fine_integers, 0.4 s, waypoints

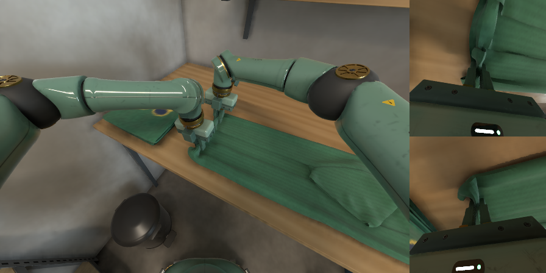R 651 -55 17, -6 3 -100, -47 -88 0, 10. L 515 16 17, 1 -15 -99, -46 -88 13, 10. Base. Head 0 50. Camera 224 0 414, 64 0 -77, 0 -100 0
65051,-5492,1749,-30281,7599,987,973,51545,1579,1655,29126,-7167,656,994,0,0,0,-2,8732

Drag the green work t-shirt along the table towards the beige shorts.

64997,-5504,1873,-30271,7602,868,751,51500,1467,1682,29104,-7170,742,738,1,-3,3,-1,8728
